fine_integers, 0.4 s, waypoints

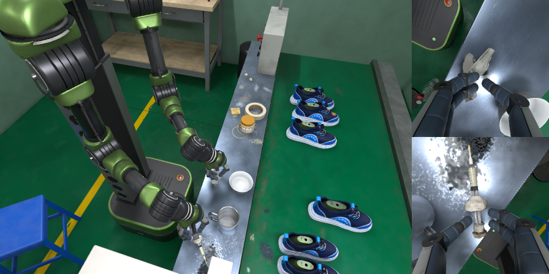R 434 -339 775, 8 -11 -99, -79 -61 0, 28, tips 0 -23 145, 12 22 147, -12 22 147. L 457 -74 768, 11 6 -99, 90 42 12, 4, tips 0 11 145, 12 -10 146, -12 -10 147. Camera 573 -612 1680, -19 61 -77, 96 29 -1
43388,-33932,77506,27585,-13476,1943,2763,0,-2307,14521,1152,2166,14680,-1151,2165,14680,45671,-7420,76802,16449,25958,1647,431,0,1127,14539,1152,-1032,14628,-1151,-998,14651

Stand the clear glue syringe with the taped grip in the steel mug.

43399,-33929,77521,27579,-13494,1916,1385,0,-1663,14520,1152,1321,14680,-1151,1321,14680,45683,-7388,76682,16448,25954,1648,554,0,1128,14583,1151,-1202,14699,-1151,-997,14704
